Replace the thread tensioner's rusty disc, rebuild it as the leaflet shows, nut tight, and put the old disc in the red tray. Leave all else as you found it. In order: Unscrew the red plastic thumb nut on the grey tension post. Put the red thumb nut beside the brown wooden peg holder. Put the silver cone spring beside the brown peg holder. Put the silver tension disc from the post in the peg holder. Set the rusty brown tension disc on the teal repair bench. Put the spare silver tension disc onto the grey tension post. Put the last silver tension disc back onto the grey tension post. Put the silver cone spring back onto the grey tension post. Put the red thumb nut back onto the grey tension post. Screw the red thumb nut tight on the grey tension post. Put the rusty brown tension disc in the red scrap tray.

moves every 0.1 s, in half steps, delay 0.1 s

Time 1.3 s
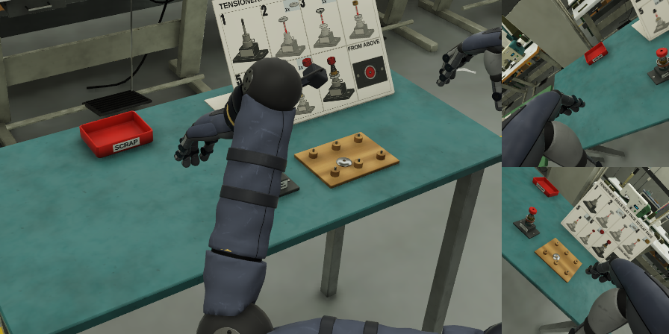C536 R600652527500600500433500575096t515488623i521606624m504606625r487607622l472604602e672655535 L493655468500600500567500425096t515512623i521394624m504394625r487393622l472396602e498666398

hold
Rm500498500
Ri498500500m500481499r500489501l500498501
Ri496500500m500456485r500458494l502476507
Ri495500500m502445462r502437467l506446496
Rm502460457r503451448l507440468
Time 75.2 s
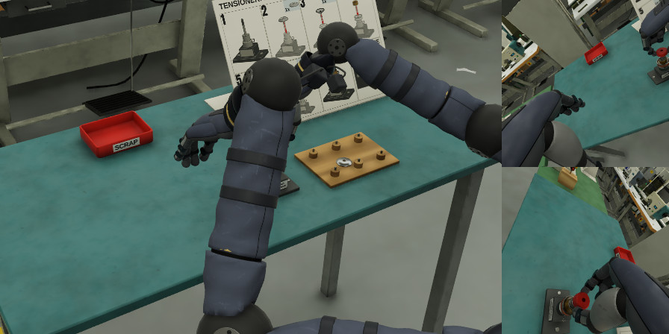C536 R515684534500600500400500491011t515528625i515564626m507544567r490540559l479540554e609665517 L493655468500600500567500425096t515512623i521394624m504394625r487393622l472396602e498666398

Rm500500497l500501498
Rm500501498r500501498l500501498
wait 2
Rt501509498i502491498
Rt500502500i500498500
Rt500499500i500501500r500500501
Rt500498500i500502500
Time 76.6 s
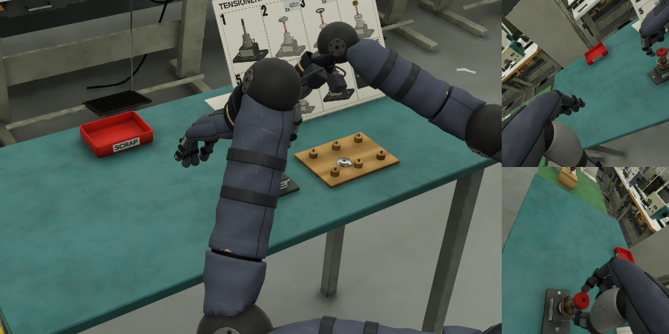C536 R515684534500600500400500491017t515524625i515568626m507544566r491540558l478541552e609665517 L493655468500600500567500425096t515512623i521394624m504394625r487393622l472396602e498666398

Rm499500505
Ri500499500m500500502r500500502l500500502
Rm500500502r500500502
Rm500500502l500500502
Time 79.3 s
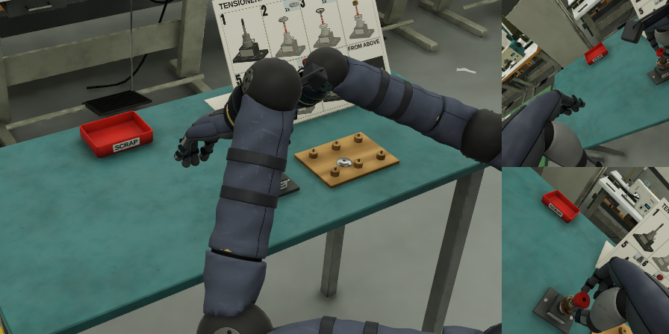C536 R515684533500600500443500582011t515528625i515566626m506543574r490540566l478539559e605666513 L493655468500600500567500425096t515512623i521394624m504394625r487393622l472396602e498666398

Rt501508498i501493498m500501499r500500499l501500499
Rt501512496i501489497m500500497r500500497l501500497
Rt502514496i502487497
Rt501514496m500500497r500500497l501500497
Rm500500497r500500497
Rm500500497l500500498
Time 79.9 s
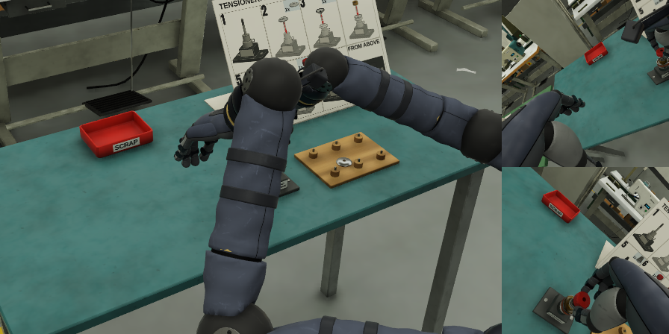C536 R515684534500600500443500582010t515529624i515565625m506543571r490540563l479539556e605666513 L493655468500600500567500425096t515512623i521394624m504394625r487393622l472396602e498666398

Rm500500497r500500497l500500498
hold
Rm500500497r500501497l500501498
hold
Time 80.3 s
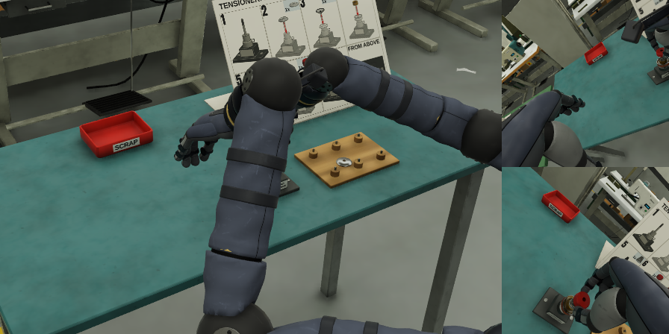C536 R515684534500600500443500582010t515529624i516565625m507543567r490540559l479540553e605666513 L493655468500600500567500425096t515512623i521394624m504394625r487393622l472396602e498666398

Rm500500497r500501498l500501498
hold
hold
R500500500500496500500m500501499r500502499l500501499
R500500500500484500500
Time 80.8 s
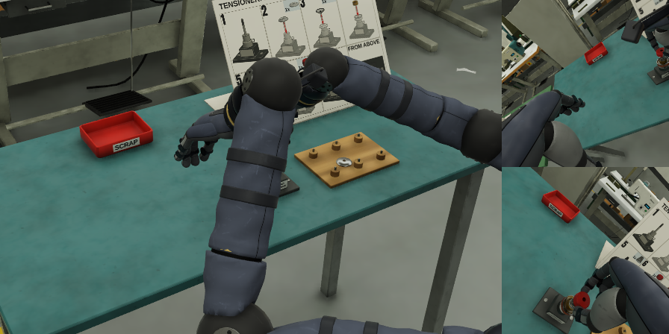C536 R515684534500600500443500582010t515529624i516565625m507543564r490541557l478541551e605666513 L493655468500600500567500425096t515512623i521394624m504394625r487393622l472396602e498666398

R500500500500474500500
R500500500500470500500
R500500500500470500500
R500500500498470501500
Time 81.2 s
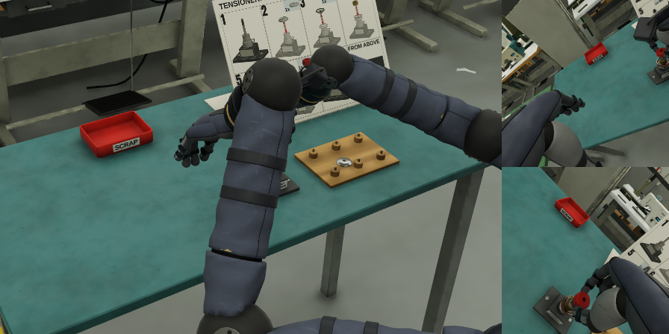C536 R515684534500600500430500571011t515529624i515565625m507544563r490542556l478542550e607667515 L493655468500600500567500425096t515512623i521394624m504394625r487393622l472396602e498666398

R500500500498470501500
R500500500500470500500
R500500500500470500500
R500500500500470500500
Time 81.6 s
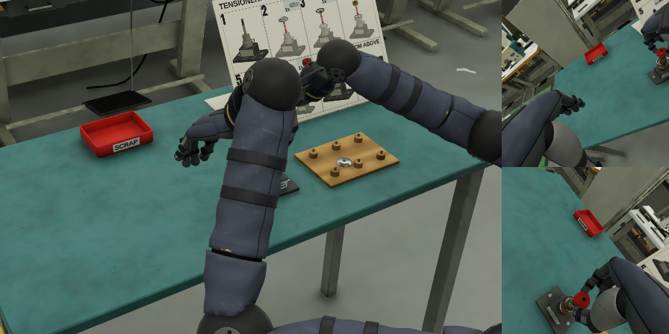C536 R515684534500600500415500553011t515529624i516565625m507544563r490542556l478542550e610668517 L493655468500600500567500425096t515512623i521394624m504394625r487393622l472396602e498666398

R498500501500470500500
R500498503500470500500
R501498502500468500500
R500500500498470501500
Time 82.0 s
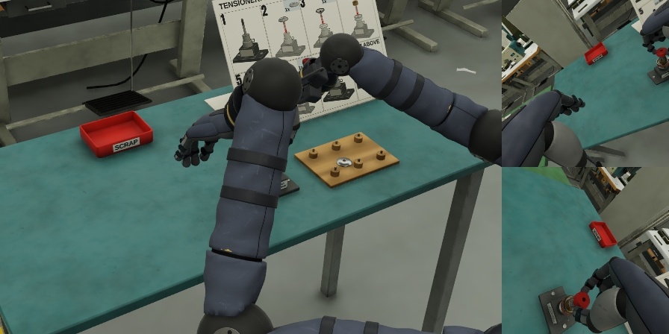C536 R516684534500600500405500532011t515529625i516565625m507544563r490542556l478542550e611668518 L493655468500600500567500425096t515512623i521394624m504394625r487393622l472396602e498666398

R500500500498470501500
R500500500500470500500
R500498500500470500500
R500498500500470500500
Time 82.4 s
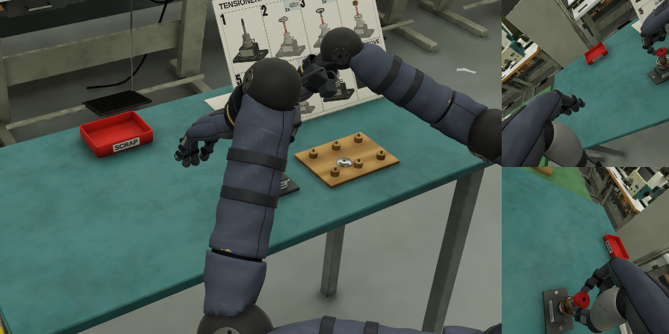C536 R516684534500600500400500509011t515529625i516565625m507544563r490542556l478542550e610668517 L493655468500600500567500425096t515512623i521394624m504394625r487393622l472396602e498666398

R500500500500474500500
R500500500500484500500
hold
hold
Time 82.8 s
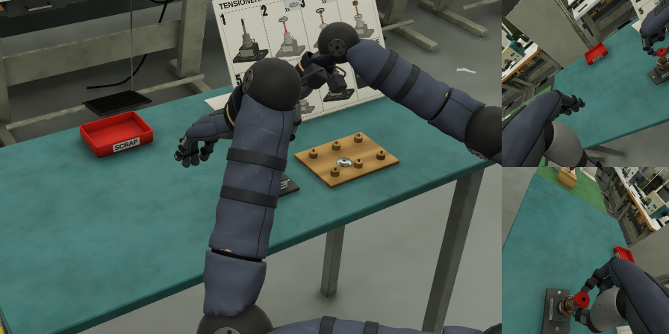C536 R516684534500600500400500491011t515529625i516565625m507544563r490542556l478542550e609666516 L493655468500600500567500425096t515512623i521394624m504394625r487393622l472396602e498666398

Rt500512497i501489497
Rt500506499i501495499
Rt500499500i500501500
Rt500498500i500502500
Rt500497500i500503500
hold
Ri500501500m500500501
Rm500499505r500498503l500499501
Rm500498507r500498506l501498505
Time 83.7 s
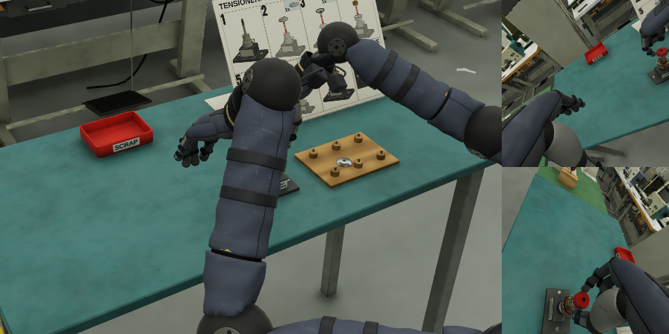C536 R515684534500600500400500491016t515525625i516568626m507544563r490542556l478542550e609666516 L493655468500600500567500425096t515512623i521394624m504394625r487393622l472396602e498666398

Rm500499507r500499505l501497505
Rm500500505r500500503l501499506
Rm500501504r500500502
Rr500500502l500500503
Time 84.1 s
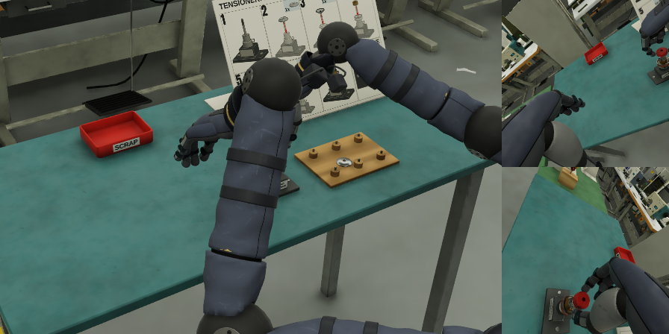C536 R515684534500600500400500491015t515525625i515568626m507543571r490541562l479539556e609666516 L493655468500600500567500425096t515512623i521394624m504394625r487393622l472396602e498666398

Rr500500502
R500500500500518500500r500500502l500500501
R500500500500544500500r500500502
R502500499500558500500
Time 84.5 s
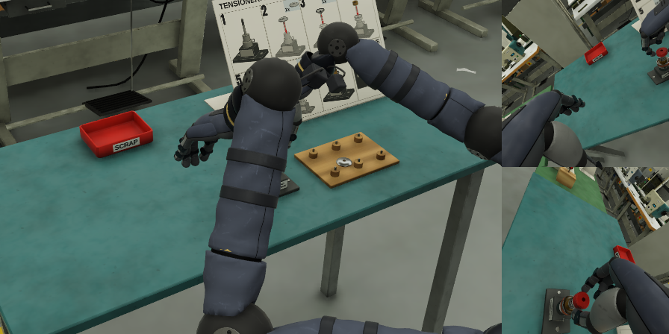C536 R515684534500600500400500496016t515525625i515568626m507543574r490540564l479539559e609666516 L493655468500600500567500425096t515512623i521394624m504394625r487393622l472396602e498666398

R503500500500560500500
R500500500500560500500
R499500498500562500500
R499500498500562500500
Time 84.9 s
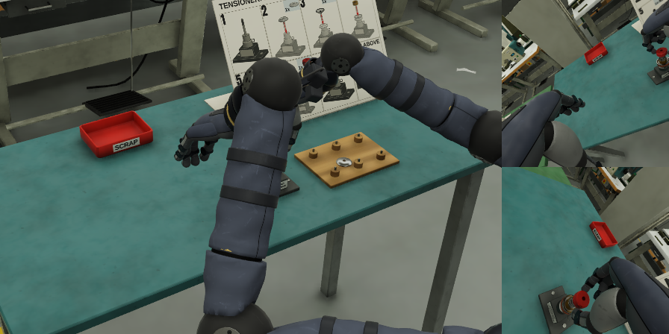C536 R516684534500600500408500540016t515525625i515568626m507543574r490540566l479539559e611669517 L493655468500600500567500425096t515512623i521394624m504394625r487393622l472396602e498666398

R500498500499560498500
R500498500499560498500
R499498498502542499500
R499500498502518499500
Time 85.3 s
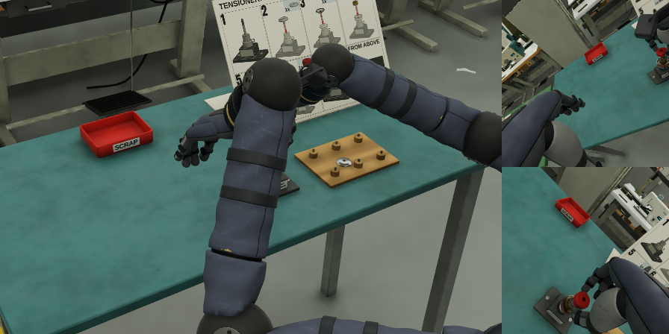C536 R516684534500600499436501577016t515525625i515568626m507543574r490540566l479539559e606667513 L493655468500600500567500425096t515512623i521394624m504394625r487393622l472396602e498666398

R501500502500504500500
R501500502
hold
hold
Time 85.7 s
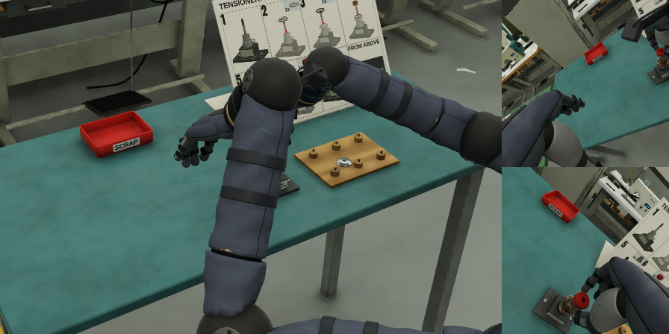C536 R515684534500600499443500582016t515525625i515568626m507543574r490540566l479539559e605667512 L493655468500600500567500425096t515512623i521394624m504394625r487393622l472396602e498666398

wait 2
Rt500503500i500498500
Rt500507500i500495500
Ri500495500
Rt500501500i500494500
Rt500506498i500495498
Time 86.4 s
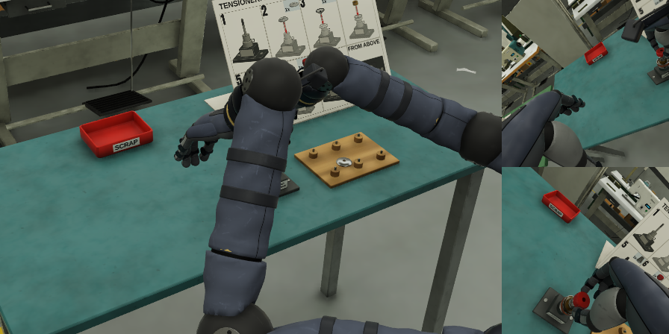C536 R515684534500600499442500582012t515528625i515566626m507544574r490540566l479539559e605667512 L493655468500600500567500425096t515512623i521394624m504394625r487393622l472396602e498666398

Rt500511497i501490497m500500498r500500498l500500498
Rt501516495i502487495m500500497r500500497l501500497
Ri502487496m500500497
Rm500500497r500500497l501501497
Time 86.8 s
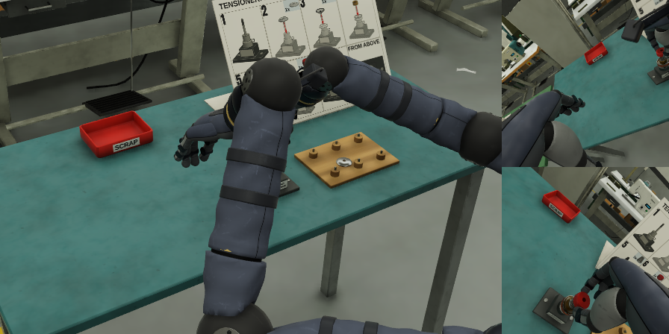C536 R515684534500600499442500582011t515529625i515564625m507544571r490540563l479539557e605667512 L493655468500600500567500425096t515512623i521394624m504394625r487393622l472396602e498666398

Rm500500497r500500497
Rm500500497l500500498
Rm500500497r500500497l500500498
hold
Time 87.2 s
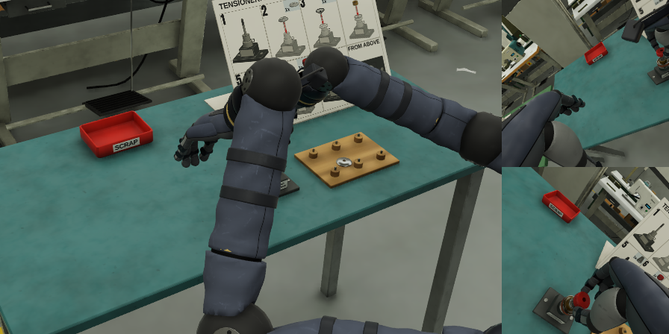C536 R515684534500600499442500582011t515529624i515564625m507544568r491540560l479540554e605667512 L493655468500600500567500425096t515512623i521394624m504394625r487393622l472396602e498666398

Rm500500497r499501497l500501498
hold
Rm500500497
Rm500501498r500501499l500501499
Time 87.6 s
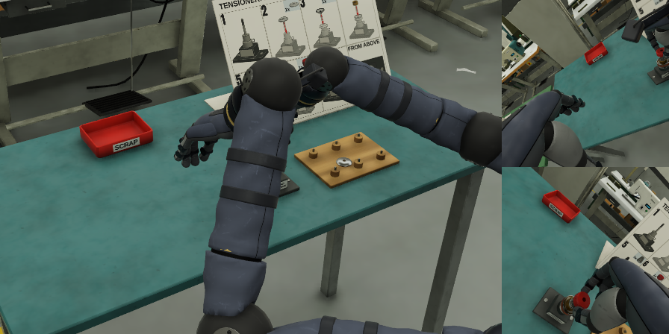C536 R515684534500600499442500582011t515529624i515564625m507544564r490541557l479541552e605667512 L493655468500600500567500425096t515512623i521394624m504394625r487393622l472396602e498666398

hold
hold
R500498500500492500500r500501499
R500500500500468500500
R500500500500448500500
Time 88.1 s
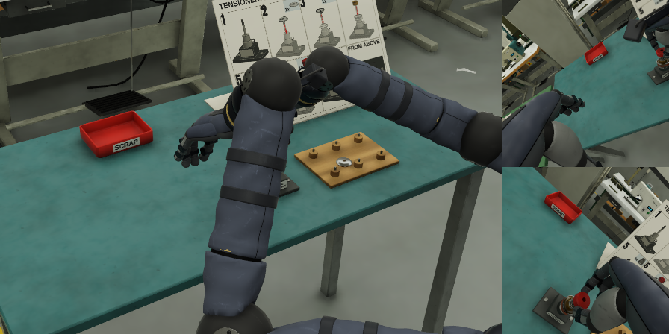C536 R515684534500600500438500578011t515529624i515564625m507545563r490542556l478542551e605667513 L493655468500600500567500425096t515512623i521394624m504394625r487393622l472396602e498666398

R501498502500440500500
R500498500498440501500
R500500500498440501500
R501500502500438500500
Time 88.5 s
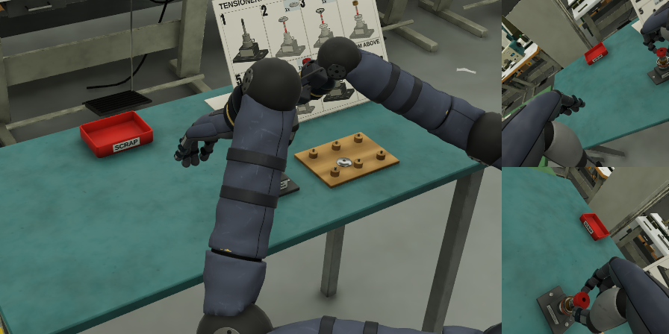C536 R515684534500600499410501544011t516529624i515564625m507545563r490542556l478542551e609669516 L493655468500600500566500425096t515512623i521394624m504394625r487393622l472396602e498666398

R501498502501438502500
R500498500500440503500
R500498500498448501500
R500498500500470500500
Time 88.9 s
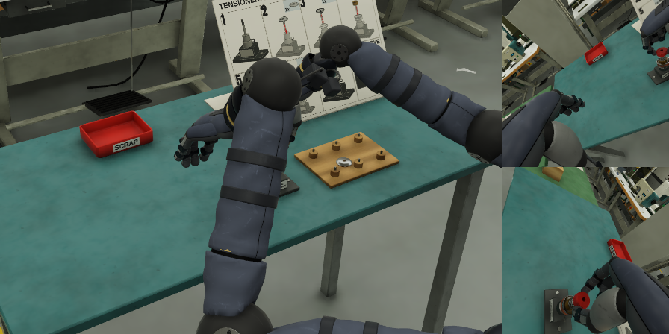C536 R515684534500600499400500499011t516529624i515564625m507545563r490542556l478542551e609668517 L493655468500600500567500425096t515512623i521394624m504394625r487393622l472396602e498666398

hold
hold
Rt499515496
hold
hold
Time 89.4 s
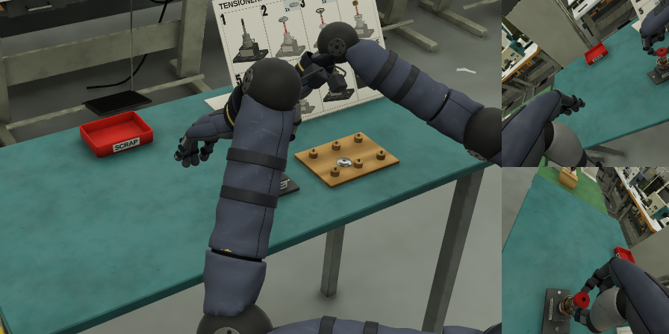C536 R515684534500600500400500491011t516529624i515564625m507545563r490542556l478542551e608666516 L493655468500600500567500425096t515512623i521394624m504394625r487393622l472396602e498666398

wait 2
R501496502
hold
R500494500
R500500500
hold
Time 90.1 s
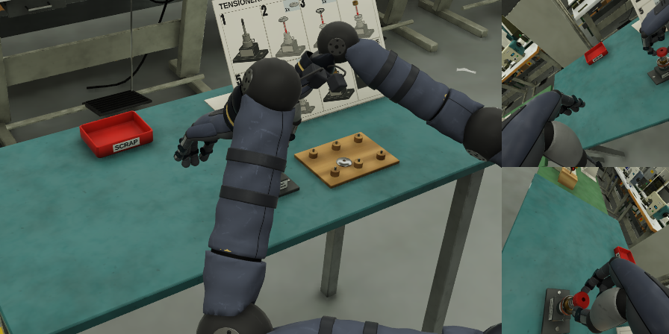C536 R515684534500600500400500491011t516529625i515564625m507545563r490542556l478542551e608666516 L493655468500600500567500425096t515512623i521394624m504394625r487393622l472396602e498666398

hold
hold
Rt498515496i502486496
hold
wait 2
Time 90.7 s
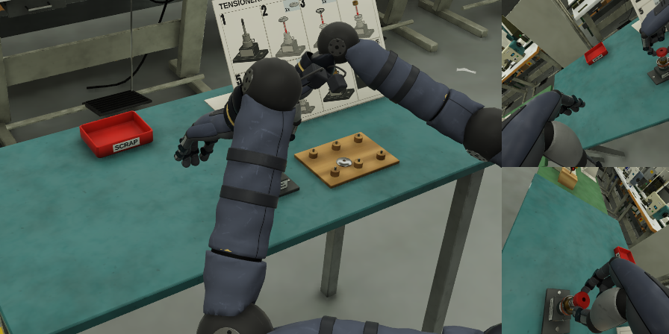C536 R515684534500600500400500491011t515529625i515564625m507545563r490542556l478542551e608666516 L493655468500600500567500425096t515512623i521394624m504394625r487393622l472396602e498666398

hold
Rt501515496i502487496
hold
hold
hold
R502500499
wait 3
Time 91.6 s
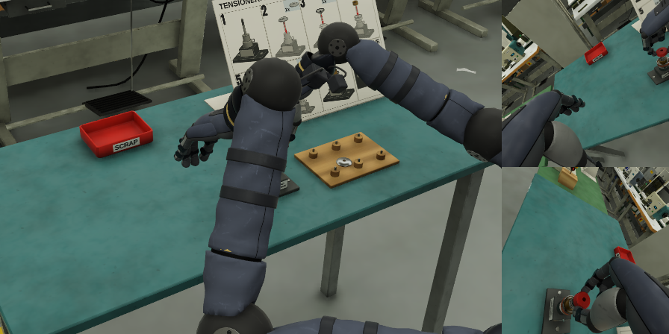C536 R516684534500600500400500491012t515528625i515566626m507545563r490542556l478542551e608667516 L493655468500600500567500425096t515512623i521394624m504394625r487393622l472396602e498666398

Rt500508498i501492498
Rt500501500i500499500
Rt500499500i500501500
Rt500497500i500502500
Rt500497500i500502500
hold
Rm500500502r500499501l500499501
Rm500499506r500497503l500500503
Rr500498506l500499503
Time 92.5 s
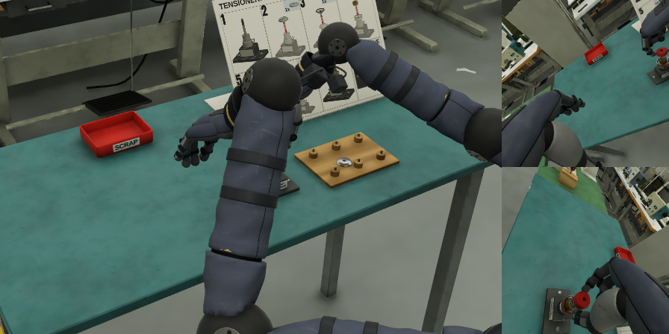C536 R516684534500600500400500491016t515525625i515568626m507545564r490542557l478541552e608667516 L493655468500600500567500425096t515512623i521394624m504394625r487393622l472396602e498666398

Rm499501504l501498506
Rm499501504r500500503
Rr500500502l500500503
Rr500500502l500500502
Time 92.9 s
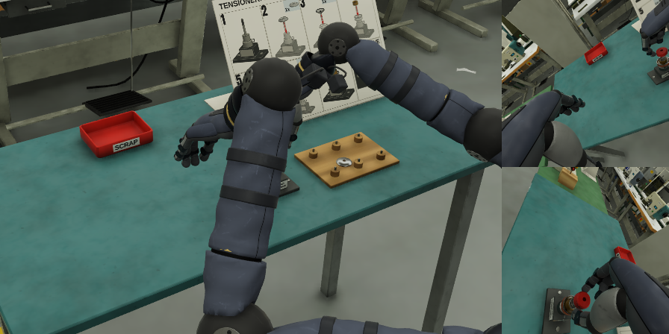C536 R516684534500600500400500491017t515525625i515569626m506545570r490540562l479539558e608667516 L493655468500600500567500425096t515512623i521394624m504394625r487393622l472396602e498666398

Rm500500502r500500502
Rr500500502
R500498500r500500502
Rm500500501
hold
Rm500499501
hold
Rm500500501
R502500499500512500500
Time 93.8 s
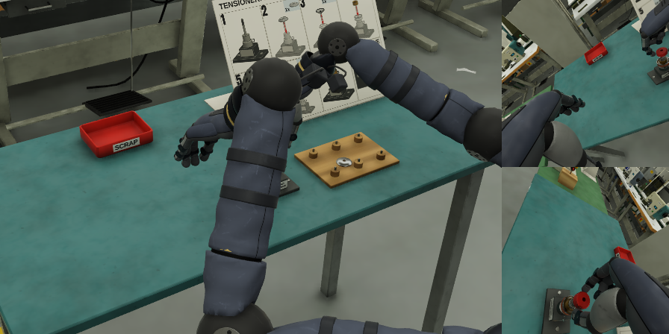C536 R516684534500600500400500491016t515525625i515568626m506543574r490540566l479539559e608666516 L493655468500600500567500425096t515512623i521394624m504394625r487393622l472396602e498666398

R500500500500536500500
R500500500500554500500
R500498500500560500500
R500500500500562500500
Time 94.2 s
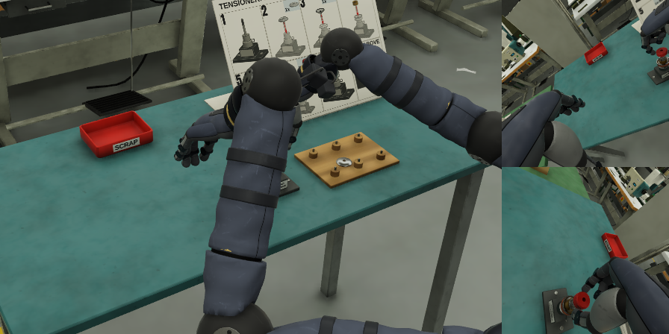C536 R516684534500600500402500520016t515525625i515568626m506544574r490540566l479539559e610669517 L493655468500600500567500425096t515512623i521394624m504394625r487393622l472396602e498666398

R500500500500562500500
R500500500500560500500
R500500500499560498500
R499498498499560498500
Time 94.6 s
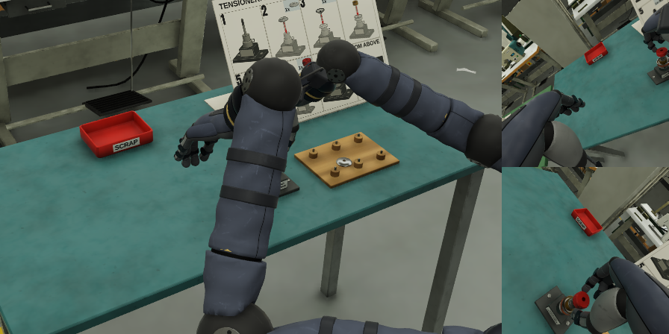C536 R516684534500600500422500562016t515525625i515568626m506544574r490540566l479539559e609670516 L493655468500600500567500425096t515512623i521394624m504394625r487393622l472396602e498666398

R499498498502550499500
R500500500502526499500
R500500500
hold
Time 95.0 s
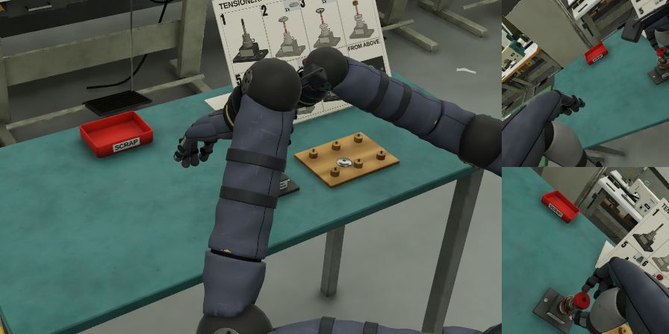C536 R515684534500600500443500582016t515525625i515568626m506544574r490540566l479539559e604668512 L493655468500600500567500425096t515512623i521394624m504394625r487393622l472396602e498666398

hold
R500500500
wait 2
Rt500505500i500495500
Rt500507500i500494500
Ri501493500
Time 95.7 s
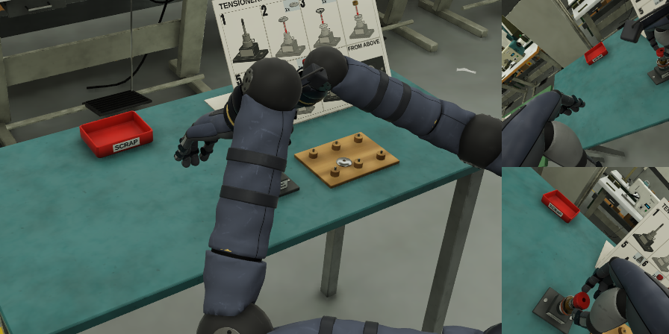C536 R515684534500600500443500582015t515526625i515568626m506544574r490540566l479539559e604667512 L493655468500600500567500425096t515512623i521394624m504394625r487393622l472396602e498666398

Rt500504499i500496499
Rt500508497i501491497m500500499r500500499l500500499
Rt501513496i502487496m500500497r500500497l501500497
Rt501515496i502486496
Rm500500497r500500497l501501497
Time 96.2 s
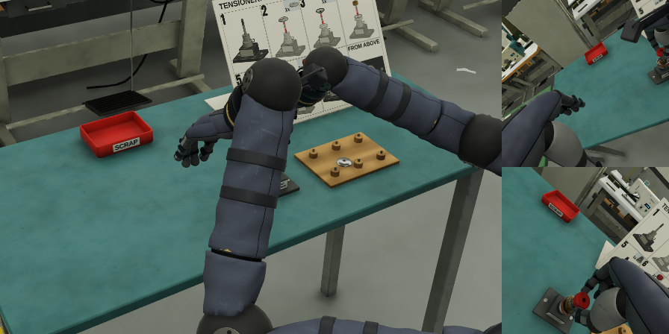C536 R515684534500600500443500582011t515528625i515564626m506544573r490540565l479539558e604667512 L493655468500600500567500425096t515512623i521394624m504394625r487393622l472396602e498666398

Rm500500497r500500497
Rm500500497r500500497l500500498
Rm500500497r500500497l500500498
hold
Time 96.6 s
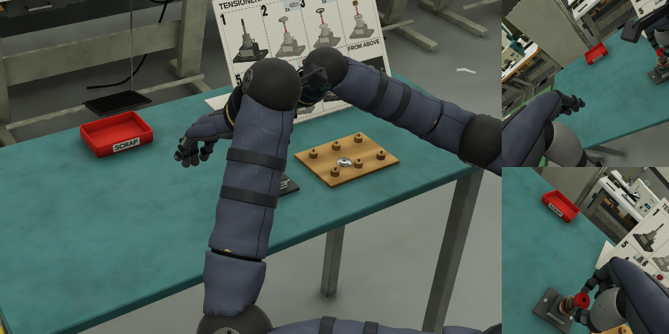C536 R515684534500600500443500582011t515528625i515564626m506544569r490540561l479540555e604667512 L493655468500600500567500425096t515512623i521394624m504394625r487393622l472396602e498666398

Rm500500497r500501497l500501498
hold
Rm500500497l500501498
Rm500500497r499501499
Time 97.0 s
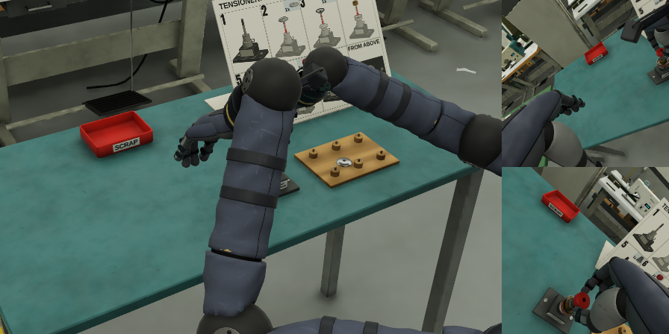C536 R515684534500600500443500582011t515528625i515564626m507544566r490541557l479541552e604667512 L493655468500600500567500425096t515512623i521394624m504394625r487393622l472396602e498666398

hold
hold
R501500502500488500500m500501499r500502499
R501500502500464500500
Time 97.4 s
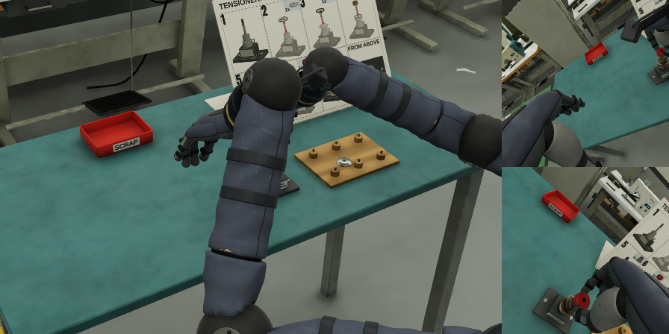C536 R515684534500600500442500581011t515528625i515564626m507544563r490541557l478541551e604667512 L493655468500600500567500425096t515512623i521394624m504394625r487393622l472396602e498666398

R501498502500446500500
R501498502498440501500
R500500500498438501500
R500500500500438503500
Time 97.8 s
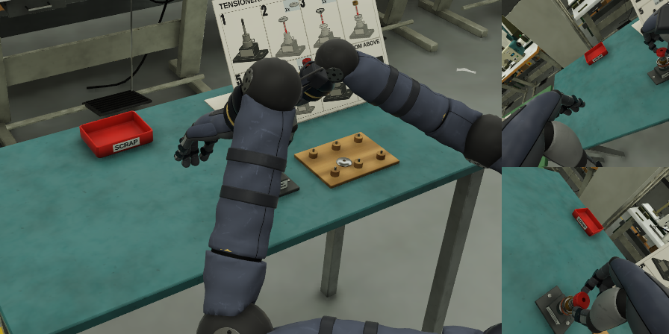C536 R515684534501600500415501552012t516528625i515564626m507545562r490543556l478541551e608670515 L493655468500600500567500425096t515512623i521394624m504394625r487393622l472396602e498666398

R500498500501438502500
R501500502500438500500
R501500502498438501500
R500498500498450501500
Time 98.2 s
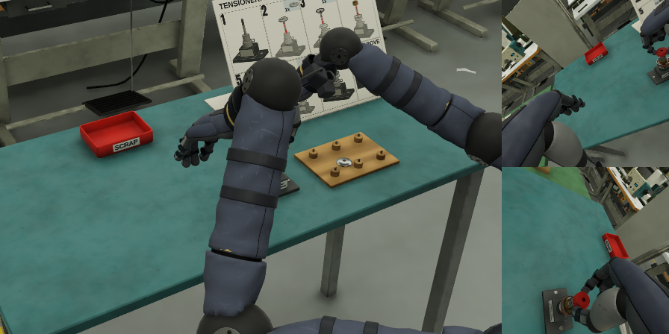C536 R515684534500600500400500508011t516529625i515564626m507545562r490543556l478541551e609669516 L493655468500600500567500425096t515512623i521394624m504394625r487393622l472396602e498666398

R500498500500476500500
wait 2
R500500500500500500500
hold
R500498500
hold
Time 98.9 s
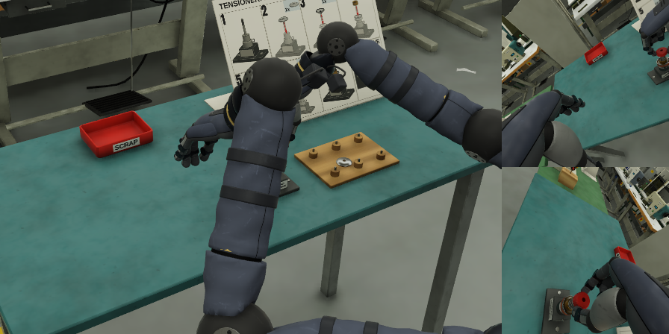C536 R515684534500600500400500491011t516528625i515564626m507545562r490543556l478541551e608667515 L493655468500600500567500425096t515512623i521394624m504394625r487393622l472396602e498666398

hold
R501496502t498514496
hold
R500496500
R500500500
hold
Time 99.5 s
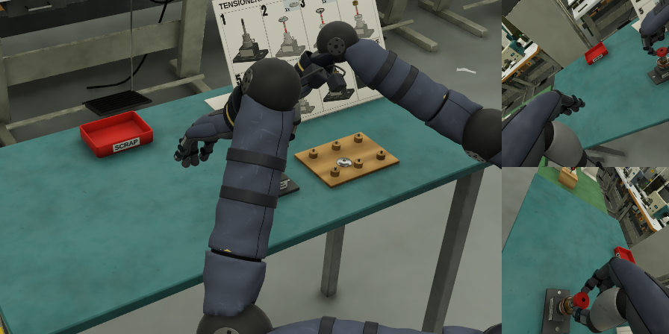C536 R515684534500600500400500491012t516528625i515564626m507545562r490543556l478541551e608667515 L493655468500600500567500425096t515512623i521394624m504394625r487393622l472396602e498666398

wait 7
Rt501514496
hold
hold
R502500499
hold
hold
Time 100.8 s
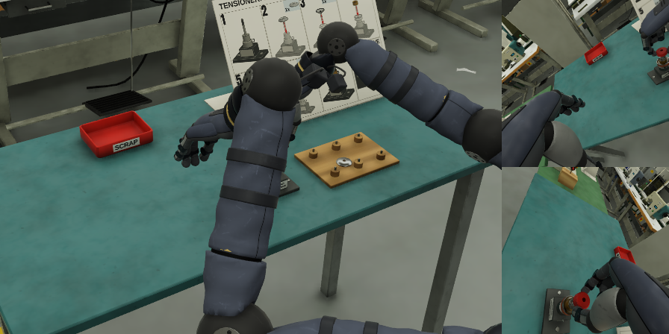C536 R515684534500600500400500491011t516529625i515564626m507545562r490543556l478541551e608667515 L493655468500600500567500425096t515512623i521394624m504394625r487393622l472396602e498666398

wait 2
Rt500507498i501493498
Rt501500500i500499500
Rt500499500i500501500
Rt500497500i500503500
Rt500497500i500503500
hold
Rt500499500m500499504r500499502l500499502
Rt499500500m500499506r500498506l500498505
